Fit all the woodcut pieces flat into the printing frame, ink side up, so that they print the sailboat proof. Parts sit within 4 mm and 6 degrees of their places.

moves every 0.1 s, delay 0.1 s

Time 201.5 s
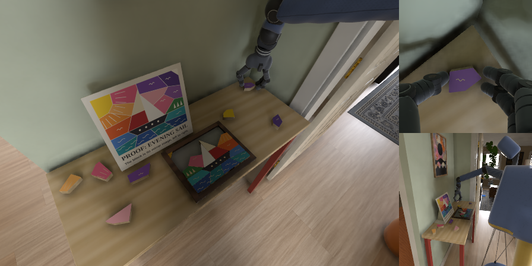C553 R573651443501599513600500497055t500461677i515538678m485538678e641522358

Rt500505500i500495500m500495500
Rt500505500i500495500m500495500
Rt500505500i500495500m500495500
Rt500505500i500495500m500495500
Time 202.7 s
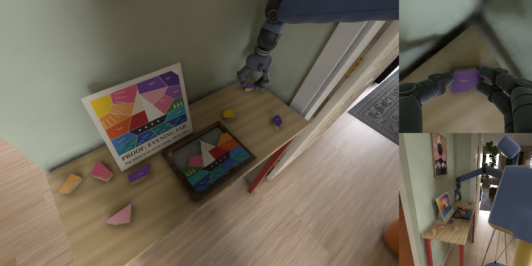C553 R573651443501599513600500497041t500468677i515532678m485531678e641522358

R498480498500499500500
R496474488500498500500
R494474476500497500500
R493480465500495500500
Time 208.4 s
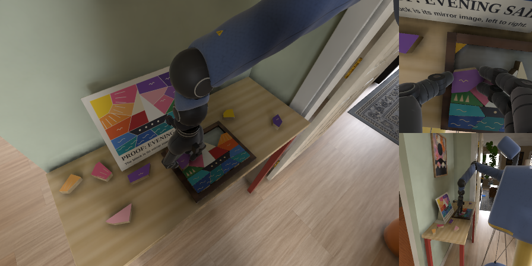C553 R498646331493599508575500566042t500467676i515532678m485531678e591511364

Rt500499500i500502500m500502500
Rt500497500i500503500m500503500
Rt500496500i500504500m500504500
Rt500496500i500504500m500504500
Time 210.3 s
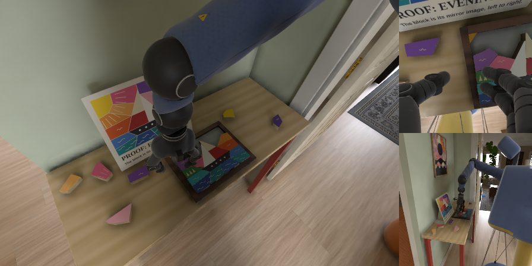C553 R491635319497600508592500538053t500462677i515537678m485537678e579503361

R484499478499517500500
R483499479499517500500
R482499480498518500500
R482500481498518500500e477504496
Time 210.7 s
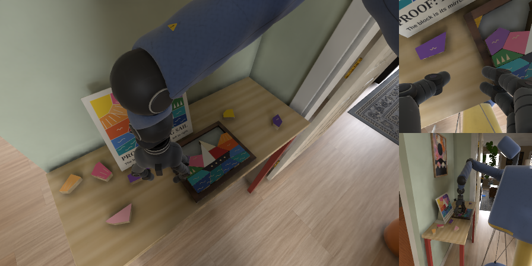C553 R484635309499600506599500512053t500462677i515537678m485537678e566504360

R483501480499517500500
R482499480499517500500
R481498480499517500500
R481499482499518500500
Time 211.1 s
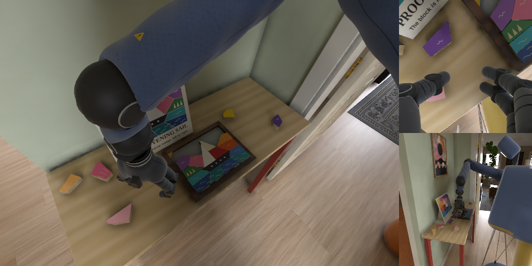C553 R476635301501600504599500484053t500462677i515537678m485537678e555506357

R481500482499518500500
R481499482498517501500e480495491
R481499483499517501500e479485487
R480500484499518501500e479494490
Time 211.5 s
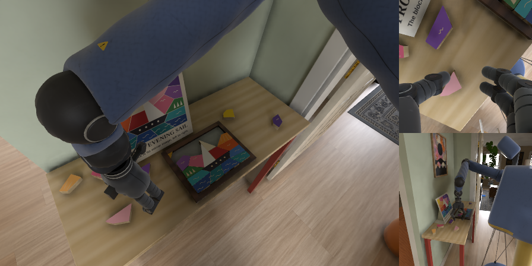C553 R468636293501600502591500458053t500462677i515537678m485537678e544507354

R479503483499518501500e482507495
R480507486499517501500
R483512488499514501500
R489515492499509501500
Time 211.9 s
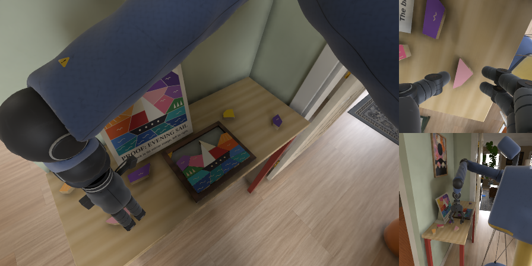C553 R460638287501600500577500436053t500462677i515537678m485537678e535507350

R495516495500504500500
R499510497
hold
hold
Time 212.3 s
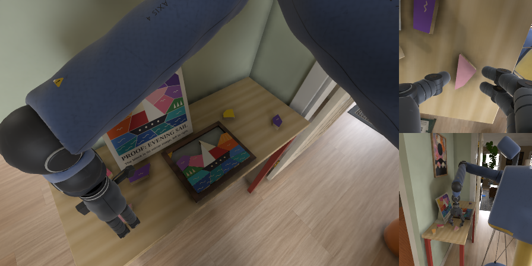C553 R458644285501600500572500431053t500462677i515537678m485537678e530513350

hold
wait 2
R500502500500500501500t500501500i500499500m500499500
R500505501t500504499i500497499m500497499
R500508501t500501500i500499500m500499500
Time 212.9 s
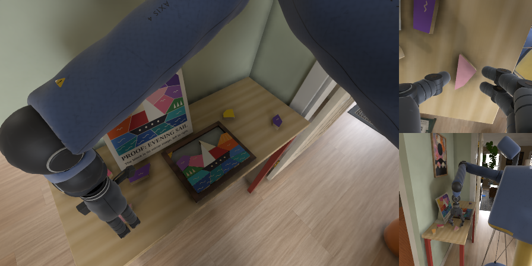C553 R458644285500600500573500431053t500462677i515537678m485537678e531514350

R499510501t500503500i500498500m500497500
R499510500t500501500i500498500
R500508499t500502500
R500507499t500500501i500499500
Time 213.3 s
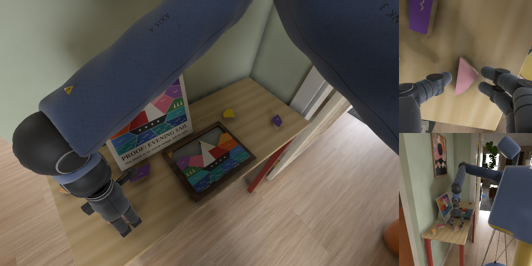C553 R458649286500600500573500431047t500465676i515535678m485534678e531517351

R500506499t500500501
R500503499t500499500
Rt500500499
hold
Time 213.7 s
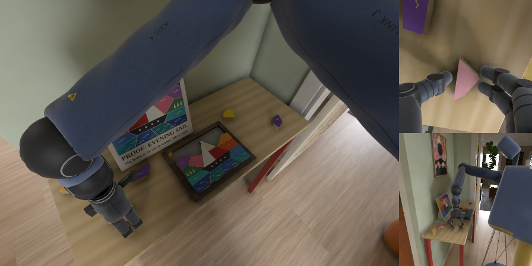C553 R458651286500600500573500431046t500465677i515534678m485533678e530519351

hold
Rt500504500i500497500m500496500
Ri500496500m500495500
Rt500504500i500496500m500495500
Rt500504500i500496500m500495500
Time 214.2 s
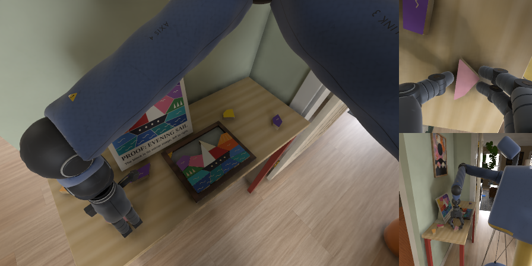C553 R458651286500600500573500431039t500468676i515531678m485530678e530519351

Rt500504500i500496500m500495500
Rt500504500i500496500m500495500
Rt500504500i500496500m500495500
Rt500499500i500496500m500501500
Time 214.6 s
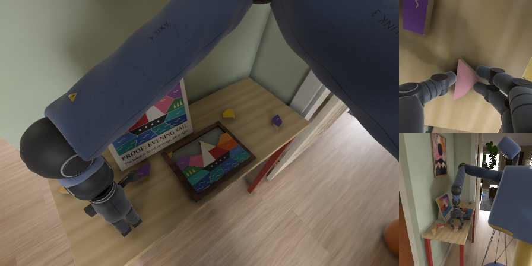C553 R458651286500600500573500431030t500473676i515526678m485525678e530519351

Rt500499500i500496501m500501500
Ri500496501
Rt500502500i500500499m500498500
Rt500504499i500500499m500497499
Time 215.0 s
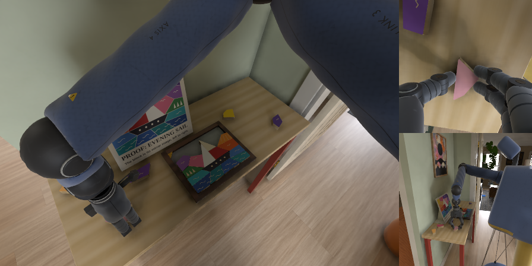C553 R458651286500600500573500431030t500472677i515523679m485525678e530519351

hold
R500498499t500504499i500498499m500496499
R500491499
R501482500e507486500
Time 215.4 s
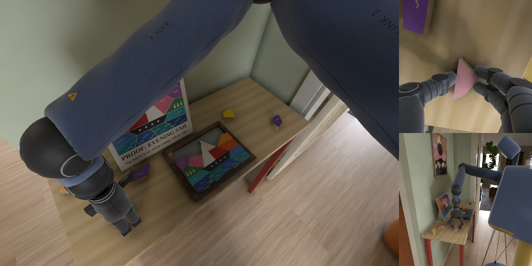C553 R458651286500600500573500431028t500473676i515523677m485524678e530519351

R506474506i500498500e516480503
R512472513t500504499e527479507
R521479522500499500500m500496499e537484511
R528489530e543491514
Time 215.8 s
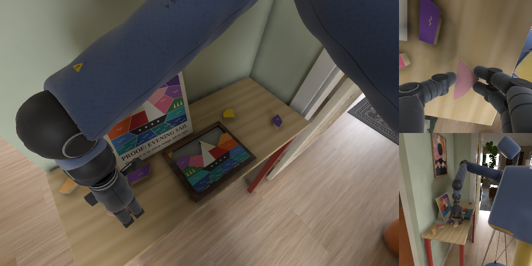C553 R462640291499600500573501431028t500473676i515523678m485524678e537511352

R530495533499499500500t500505499m500495499e545495515
R530497534500499499500i500497500e545496513
R529498534500499499500i500497499e543498511
R529499534500499499500t500506498i500496499m500494498e545499510
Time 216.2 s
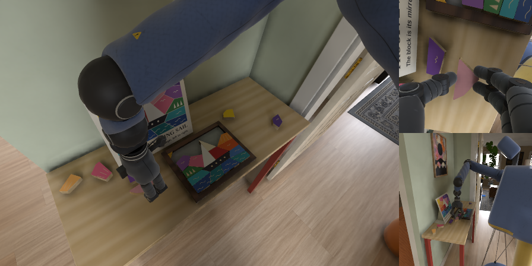C553 R475639306499600500574500433027t500474676i515523678m485524678e556507358

R529498533e543498508
R530500532501499499500e543500506
R530499532501498500500e543499504
R530499531e543500503
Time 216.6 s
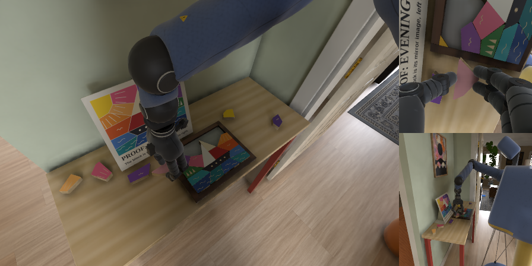C553 R488639321499600499575500434027t500474676i515523678m485524678e575506362

R530500532e541500502
R530502533500499499500
R528502533
R525503530
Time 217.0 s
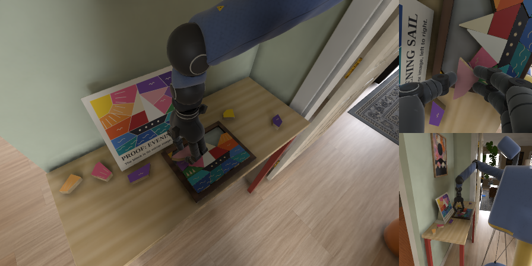C553 R502639337500600499576500435027t500474676i515523678m485524678e594506363

R517508520501499500500
R508511511
R501507503
R499502499
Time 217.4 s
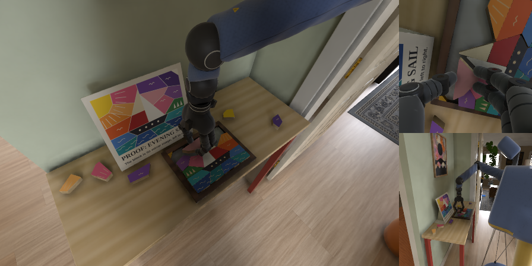C553 R508643345499600499577500436027t500474676i515523678m485524678e604509363

hold
hold
R499500499501499499500
R498501500
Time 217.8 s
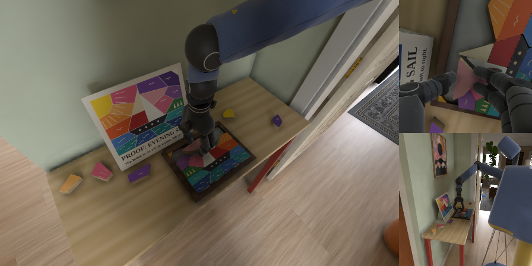C553 R508643345500600500577500436027t500474676i515523678m485524678e603510364

R498503499500499500500
R499505498i500498500
R500505498t500505499
R499503499
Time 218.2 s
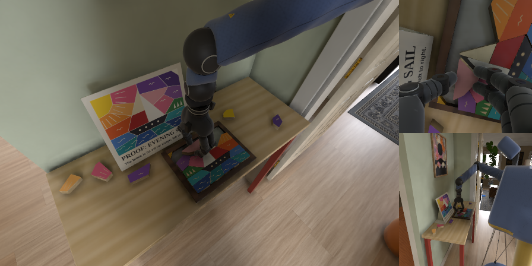C553 R508646345500600500578500437027t500474676i515523678m485524678e602511364

Ri500497499
hold
hold
R500499498
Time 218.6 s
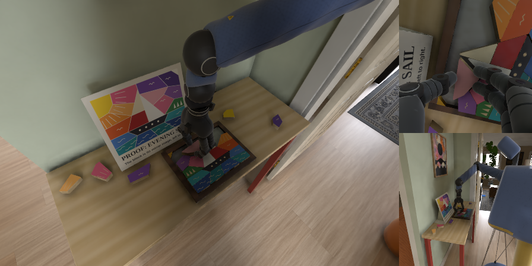C553 R508646345500600500578500437027t500474677i515522678m485524678e602512364

R501499497
R502499497
hold
R501499498e500498499
